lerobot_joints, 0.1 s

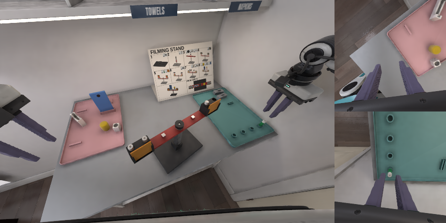R joints 108 72 -108 95 -94 92 -77, 454 -477 985, 2 -17 -99, 99 16 0, 25. L joints 97 84 -74 131 -73 107 -51, 300 340 1057, 0 0 -100, 98 -19 0, 45. Torso joints 386. Base. Head -3 48. Camera 149 -4 1354, 67 -3 -74, -5 -100 0
{"right_j1.pos": 108.4, "right_j2.pos": 71.5, "right_j3.pos": -107.7, "right_j4.pos": 94.7, "right_j5.pos": -93.7, "right_j6.pos": 91.8, "right_j7.pos": -76.9, "right_grip.pos": 19, "left_j1.pos": 97.5, "left_j2.pos": 83.7, "left_j3.pos": -74.0, "left_j4.pos": 131.2, "left_j5.pos": -73.5, "left_j6.pos": 106.8, "left_j7.pos": -50.6, "left_grip.pos": 36, "t1.pos": 386.5, "forward.pos": 0.0, "left.pos": 0.0, "turn_left.pos": 0.0, "pan.pos": -2.9, "tilt.pos": 48.0}

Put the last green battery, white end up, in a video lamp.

{"right_j1.pos": 105.7, "right_j2.pos": 72.4, "right_j3.pos": -108.4, "right_j4.pos": 92.6, "right_j5.pos": -95.7, "right_j6.pos": 87.8, "right_j7.pos": -81.3, "right_grip.pos": 19, "left_j1.pos": 97.4, "left_j2.pos": 83.8, "left_j3.pos": -74.1, "left_j4.pos": 131.2, "left_j5.pos": -73.5, "left_j6.pos": 106.8, "left_j7.pos": -50.6, "left_grip.pos": 36, "t1.pos": 386.5, "forward.pos": 0.0, "left.pos": 0.0, "turn_left.pos": 0.0, "pan.pos": -3.0, "tilt.pos": 48.0}
